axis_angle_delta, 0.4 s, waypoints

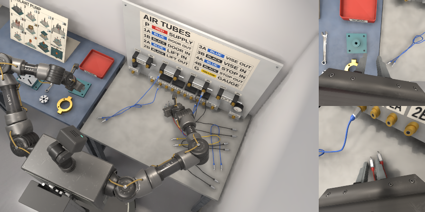R 670 -235 17, 42 46 -78, 73 -68 -1, 21. L 496 239 201, 34 -7 -94, -20 -98 0, 28. Base. Camera -132 -440 1692, 42 14 -90, 40 -92 5

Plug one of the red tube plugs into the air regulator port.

right position: 0.1 0.1 0.1; rotation: -0.37 -0.61 -0.70 0.7; gripper: 0.0
left position: 0.0 0.0 0.0; rotation: -0.76 -0.56 0.33 0.9
base: 0.0 0.0 0.0
